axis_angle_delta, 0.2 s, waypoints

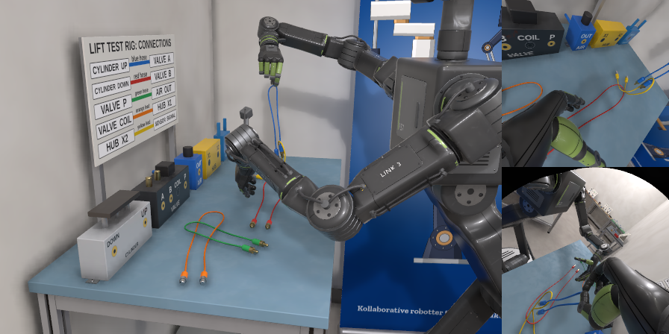R 384 -437 312, 3 18 -98, -10 98 18, 0, tips 18 39 107, 19 52 109, 7 45 63, -10 43 56, -22 42 51. L 412 -170 102, -70 -50 -50, -71 52 48, 96, tips 15 12 123, 21 -106 124, 4 -106 125, -13 -107 122, -28 -104 102. Base. Camera 449 1017 487, 1 -96 -29, -100 -1 0

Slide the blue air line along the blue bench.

right position: -0.1 0.0 0.0; thumb: 0.0 0.9 -0.5; index: 0.1 -0.8 -0.5; middle: 0.0 0.0 0.0; ring: 0.0 0.0 0.0; little: 0.0 0.0 0.0
left position: 0.0 0.0 0.0
base: 0.0 0.0 0.0
